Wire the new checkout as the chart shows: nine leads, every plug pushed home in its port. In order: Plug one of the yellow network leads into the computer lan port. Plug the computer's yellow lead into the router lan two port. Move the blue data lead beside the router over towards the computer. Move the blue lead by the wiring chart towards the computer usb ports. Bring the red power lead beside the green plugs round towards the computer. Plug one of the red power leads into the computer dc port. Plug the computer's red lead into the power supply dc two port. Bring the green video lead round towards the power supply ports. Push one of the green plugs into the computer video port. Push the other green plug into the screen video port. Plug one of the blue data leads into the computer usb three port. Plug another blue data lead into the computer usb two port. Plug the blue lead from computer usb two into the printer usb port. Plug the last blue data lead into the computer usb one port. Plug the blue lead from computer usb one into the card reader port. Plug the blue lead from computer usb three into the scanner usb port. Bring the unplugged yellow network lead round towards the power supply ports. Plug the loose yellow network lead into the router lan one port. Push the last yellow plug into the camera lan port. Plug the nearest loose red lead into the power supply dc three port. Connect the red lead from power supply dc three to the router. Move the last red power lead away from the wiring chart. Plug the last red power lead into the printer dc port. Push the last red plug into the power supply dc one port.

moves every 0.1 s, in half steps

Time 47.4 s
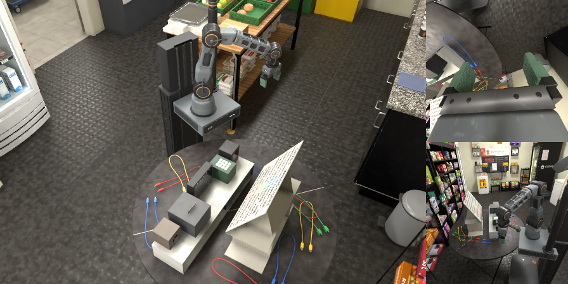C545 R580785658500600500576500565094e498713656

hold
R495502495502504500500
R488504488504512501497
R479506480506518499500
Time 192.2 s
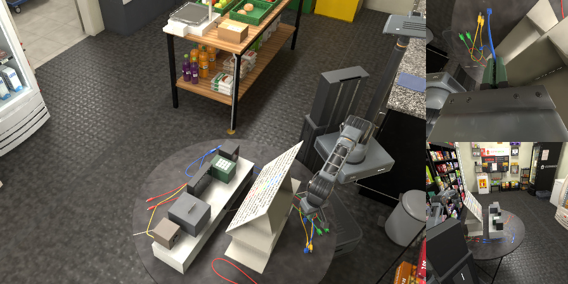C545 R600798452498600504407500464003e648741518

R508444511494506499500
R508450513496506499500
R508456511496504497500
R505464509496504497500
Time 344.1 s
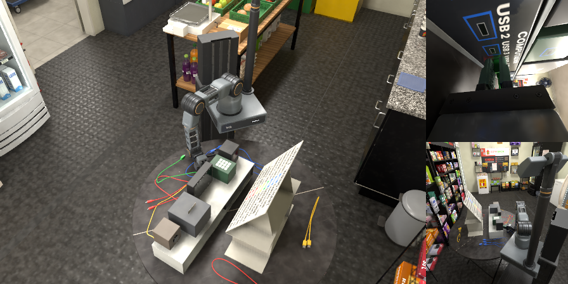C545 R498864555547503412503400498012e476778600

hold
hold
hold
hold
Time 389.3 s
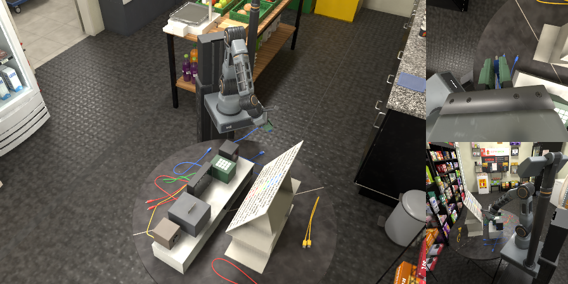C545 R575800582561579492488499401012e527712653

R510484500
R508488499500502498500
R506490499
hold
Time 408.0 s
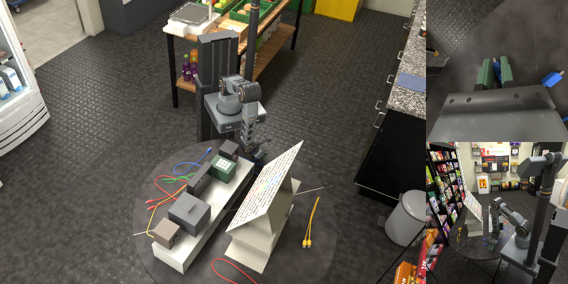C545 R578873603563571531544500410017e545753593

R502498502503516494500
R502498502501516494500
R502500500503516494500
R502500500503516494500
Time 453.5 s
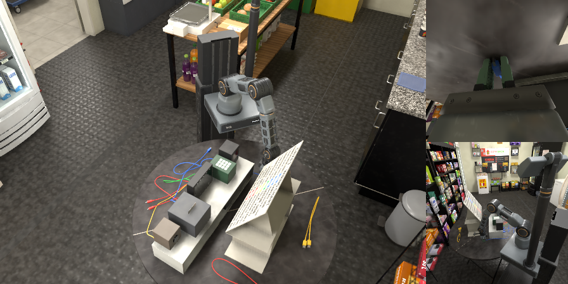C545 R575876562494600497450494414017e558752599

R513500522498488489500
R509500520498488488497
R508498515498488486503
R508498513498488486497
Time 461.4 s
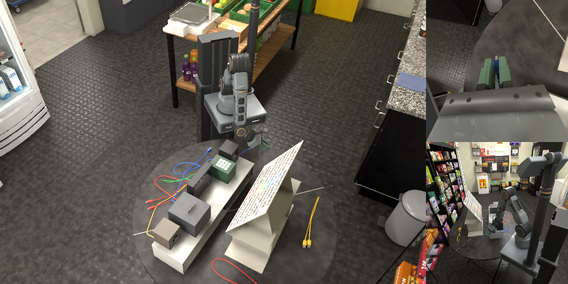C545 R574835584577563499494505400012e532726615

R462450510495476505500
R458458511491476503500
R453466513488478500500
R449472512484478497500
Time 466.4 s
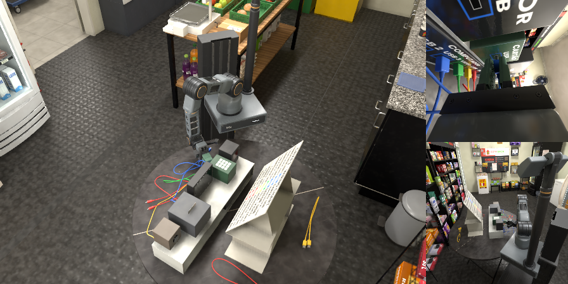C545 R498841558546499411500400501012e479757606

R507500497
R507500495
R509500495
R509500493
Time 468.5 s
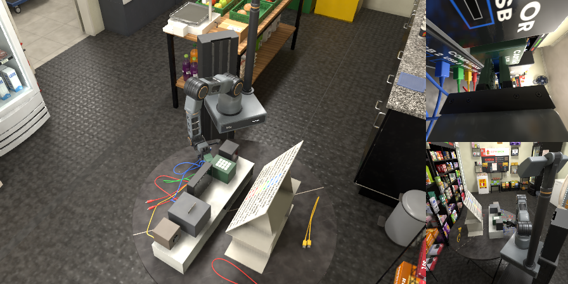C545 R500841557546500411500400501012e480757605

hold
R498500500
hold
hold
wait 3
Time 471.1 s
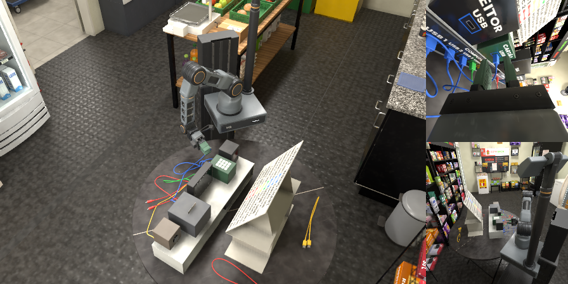C545 R495835572560517422493404473026e477743620

R498506524528478501500
R500508524528478503500
R502508525528478504503
R502508523528478504500
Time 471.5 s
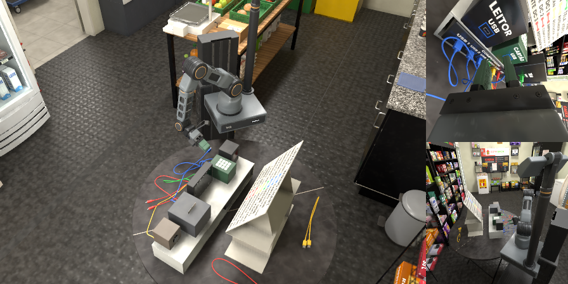C545 R495837578572533439500412453026e479739623

R502508523528478503500
R502506527528478503500
R500506526528478503496
R500506526530476503500
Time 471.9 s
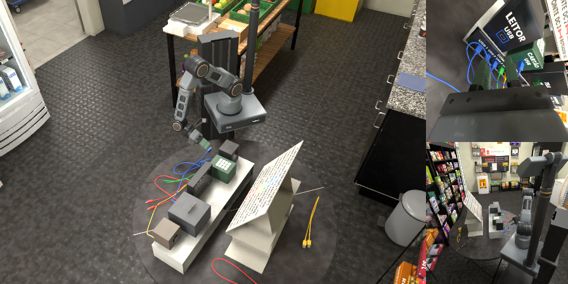C545 R495838583580546460511424436029e481737623

R498506526530478505500
R498506526528478504507
R498504526528478503500
R498506526528478503500
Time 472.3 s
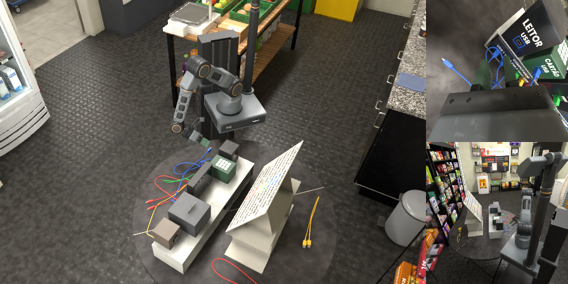C545 R495839589583554486525441423025e483737622

R500506526528476504500
R500512526528476504500
R502518527526476504500
R502524527523474506500
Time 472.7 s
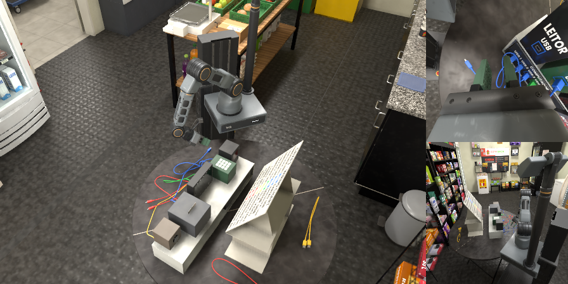C545 R495842595582557512541458419026e483739618

R502530527523474510500
R502534527521472509504
R504538527521472509500
R506538527521472509500
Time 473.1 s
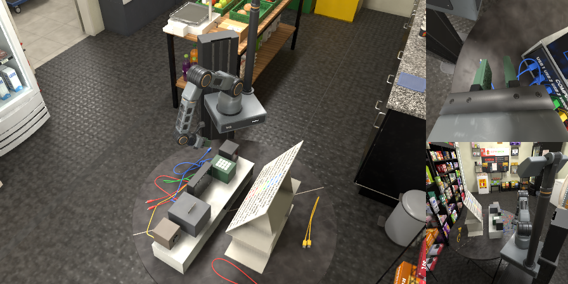C545 R495850601572557538560475424026e484745611

R506538527521472509500
R504536525519474509500
R502534523519476509500
R501530518517478509500
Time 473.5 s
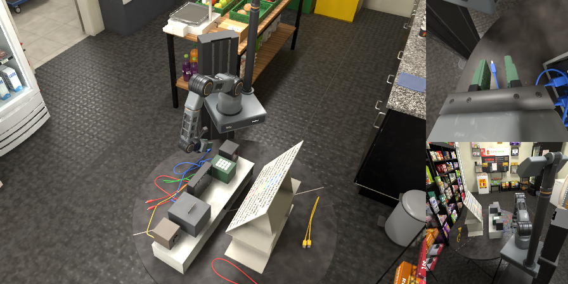C545 R496858607559554560575491435030e486752603

R500524514513480506500
R500518512511484506503
R500514512508490503500
R501508506504494503500
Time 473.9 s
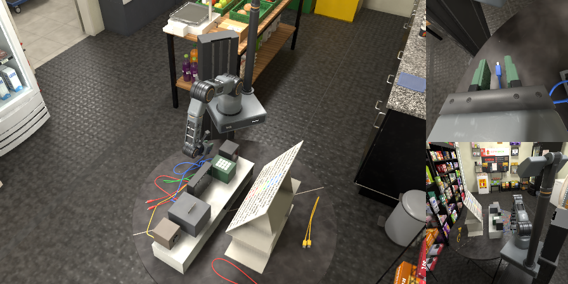C545 R496862610549550571583499444030e488757599

hold
R500500500500500500495
hold
hold
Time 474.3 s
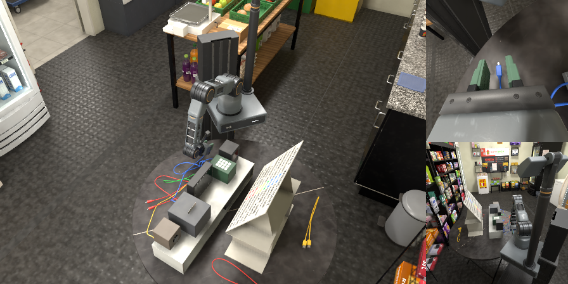C545 R496863610548550572583500445033e488758599

R500500500500500500505
hold
hold
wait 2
R502508500500502500500
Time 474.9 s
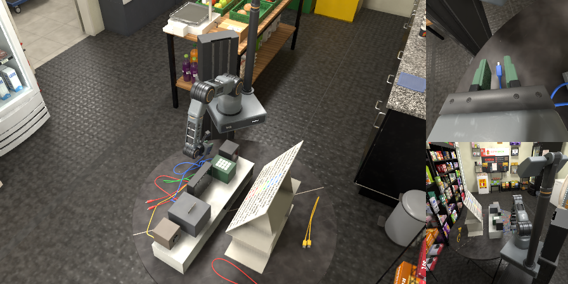C545 R496863610548550572583500445028e488758599

R502516502500504500503
R500522502
R500522502500502498497
R500522502
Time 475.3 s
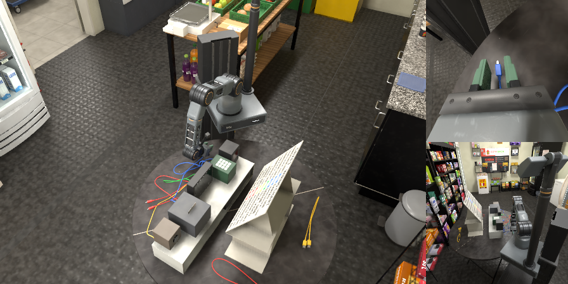C545 R497867610550550571582500443029e486762598

R498520500500502500494
R500518500
R500516500
R500514500
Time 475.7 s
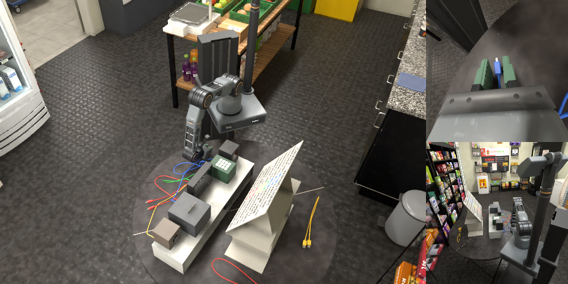C545 R496871611550550571582500442023e485766597

R498510500
R500506500
R500502500
hold
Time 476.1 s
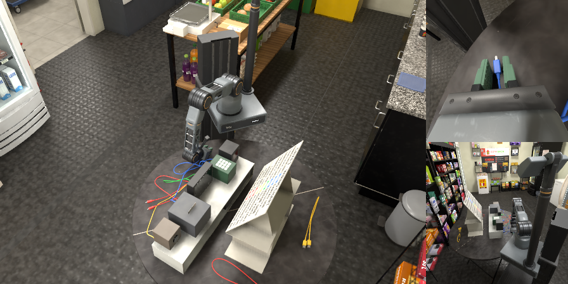C545 R496873610550550571582500442023e485767596

hold
R500500500500500500477
hold
hold
hold
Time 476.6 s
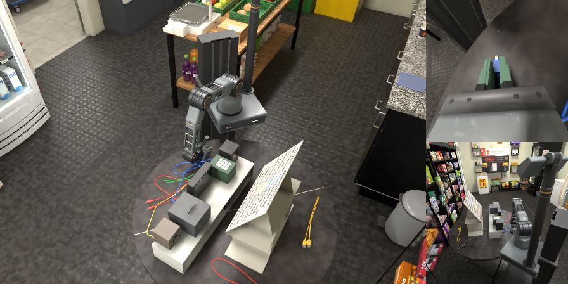C545 R496873610550550571582500442012e485767596

hold
hold
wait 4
R500488498
R498474498
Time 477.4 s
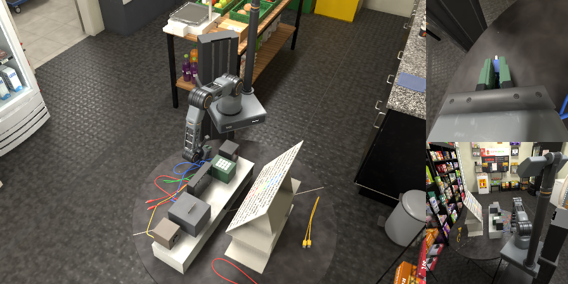C545 R496871610550550571582500442012e485766597

R497460495
R497454491498504500500
R502462486490510496500
R507470483483514495500
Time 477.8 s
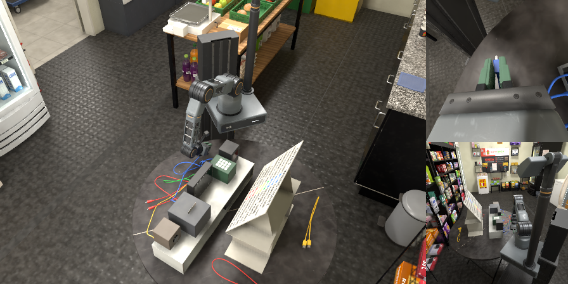C545 R496862608554553565579495439012e486758600

R509478481479518495500
R509486479477520492500
R509488481477520492500
R509486481477520494500
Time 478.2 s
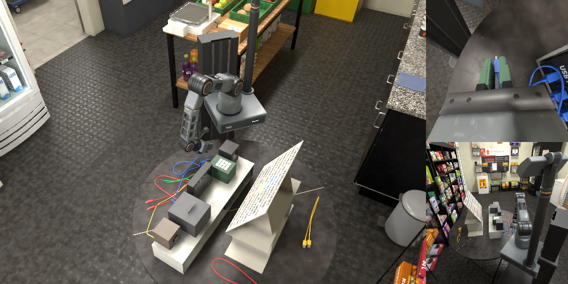C545 R498859604565560547568480430012e485751605

R507486479477520494500
R507486479477518492500
R509486479477518492500
R509486479477520494500
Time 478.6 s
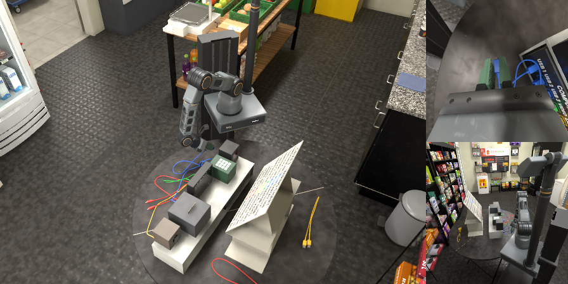C545 R500855599574563525556464426012e484746610

R509486479477520494500
R507484479477520492500
R507484479477520492500
R507486481479518495500
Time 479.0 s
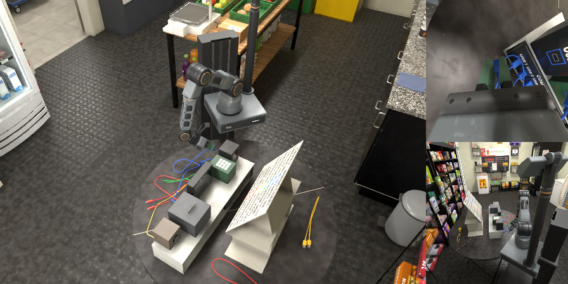C545 R502852594579562502543448426012e483742614

R507486481479518495500
R509484479477520492500
R507482479477520492500
R507480481477520494500
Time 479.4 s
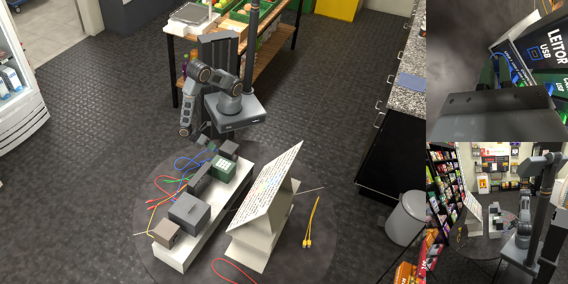C545 R504848589580556480530434431012e483740617

R505482481477518494500
R505484481477518492500
R505484483477520492500
R505484485477520494500
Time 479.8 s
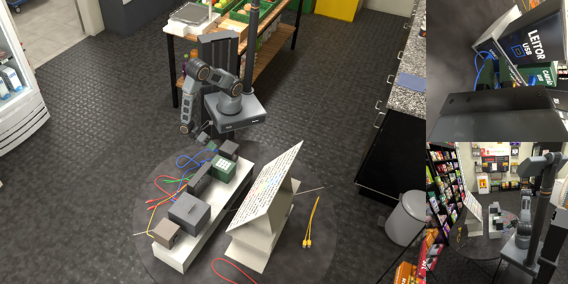C545 R505845585578547459516421441012e482739620

R504486486477520494500
R504488486479520495500
R502488488479518495500
R502490490477518494500
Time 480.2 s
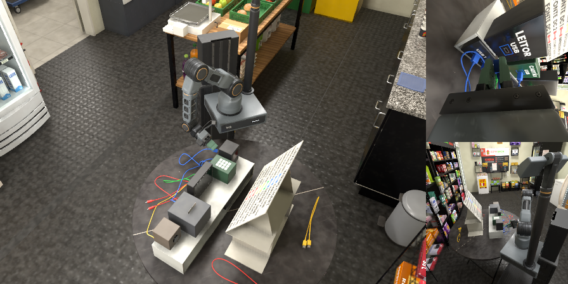C545 R505842583572535441506411454012e480740621

R501490492477520494500
R501492494477520494500
R499492494477520494500
R499492494476520496500
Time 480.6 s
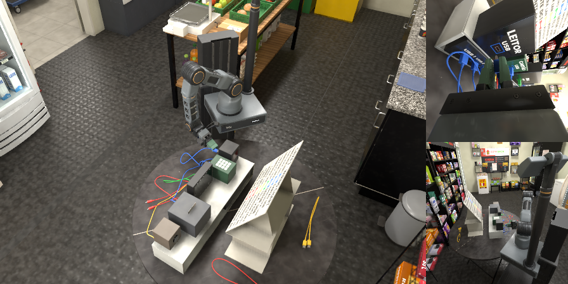C545 R505840581563520425496404471012e476744620

R505496495476518500500
R511502496477516502500
R513506496479514505500
R514506498479514507500
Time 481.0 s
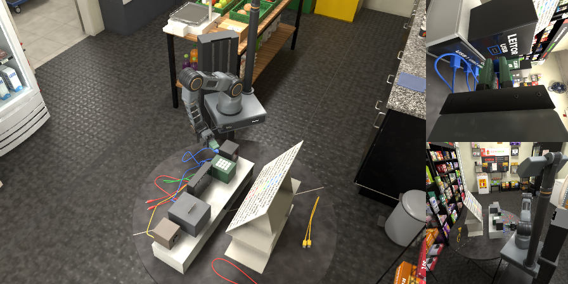C545 R508840580553508415496401489012e473751616

R512504500481512505500
R508504499485508504500
R506504499489506504500
R506502501493506503500
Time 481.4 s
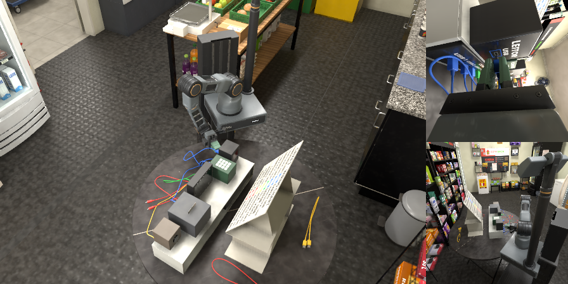C545 R509841580547501412500400499012e472758612

hold
R500500500
hold
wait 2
R502500498
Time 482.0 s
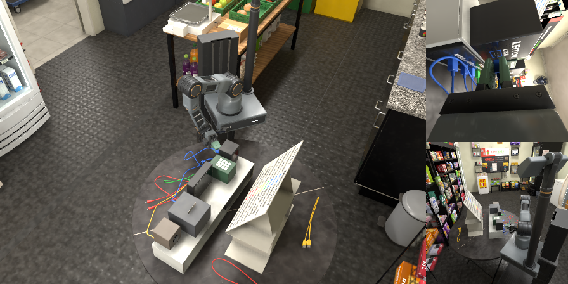C545 R510841580546500411500400500012e472759612

R505500497
R507500495
R505500495
R505500495
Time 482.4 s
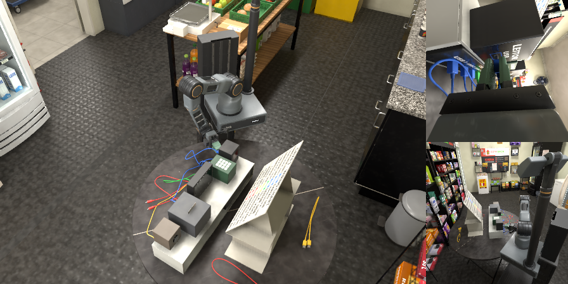C545 R511841579546500411500400500012e473759610

R507500497
R507500497
R509500495
R509500493
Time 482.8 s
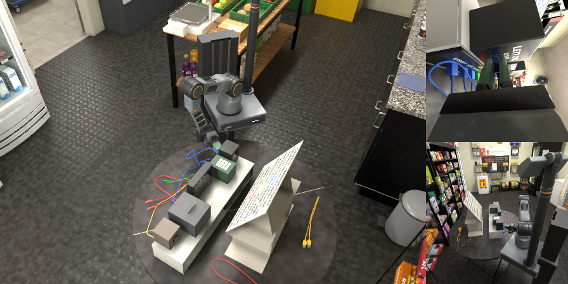C545 R511841579546500411500400500012e475759609

R511502494
R511500492
R513500492
R513500492
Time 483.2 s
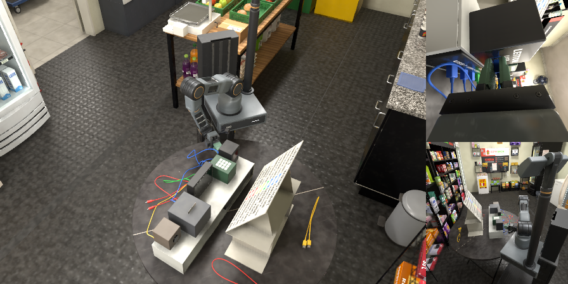C545 R513841578546500411500400500012e476759608

R511500494
hold
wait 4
R509500493
R507500495
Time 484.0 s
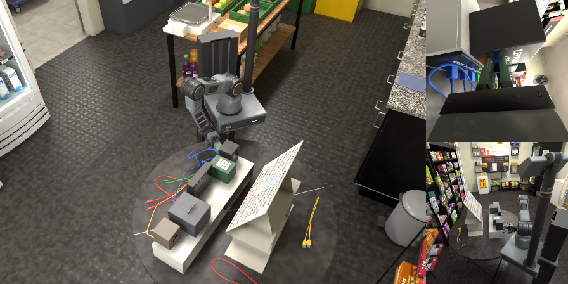C545 R513841578545500411500400500012e476759607

R505500497
R503500496
R502500498
R500500500
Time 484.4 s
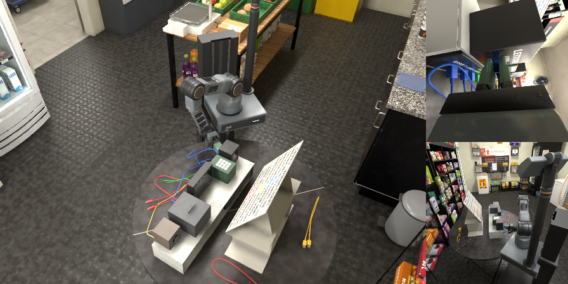C545 R513841578546500411500400500012e476759608

hold
R498500502
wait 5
R498500502500500500514
R500500500500500500510
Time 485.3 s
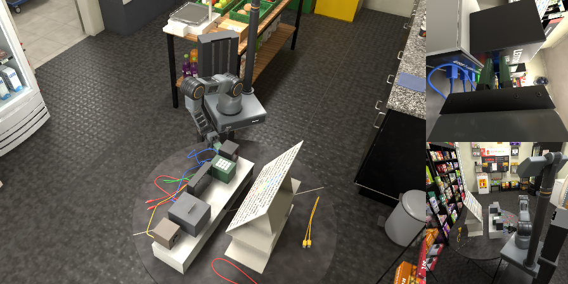C545 R513841578547500412500400500012e475759608

hold
hold
hold
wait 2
R501500504502498498500
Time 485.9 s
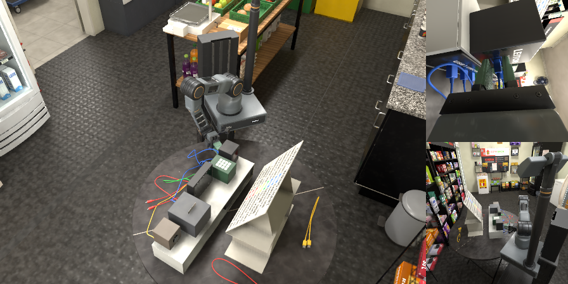C545 R512841578547500412499400499022e475759608

R501498508507496495504
R502496512513492494500
R504496515515488492500
R500494512520488491500
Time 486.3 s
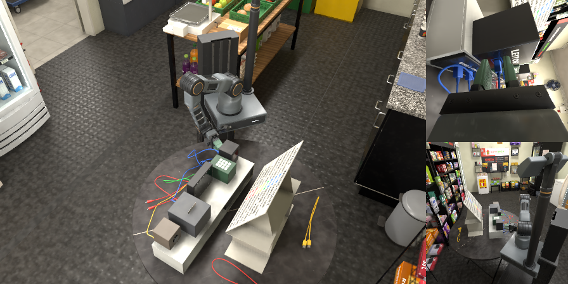C545 R513841581553506415494401489026e475755611

R496492510526488490500
R495490507530490491497
R495490505530490493500
R495490505528490492500
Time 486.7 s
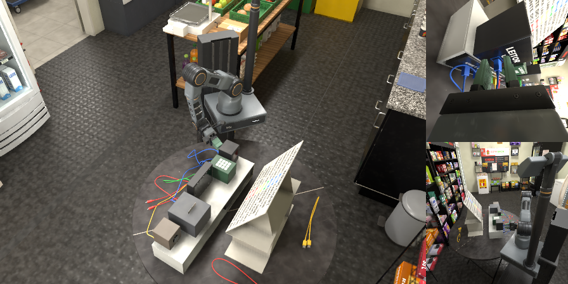C545 R512838582560520423489406467026e478745617

R495490505528490492500
R495490505528490492500
R495488505528490492500
R493488503530490493500
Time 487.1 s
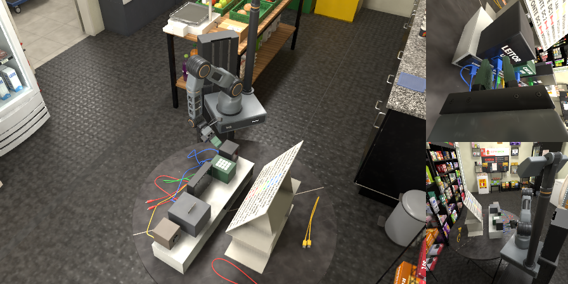C545 R511836584567532433487416447023e483737622

R493488505530490493500
R499488508527490494500
R506484513527486496504
R515480519526484500500
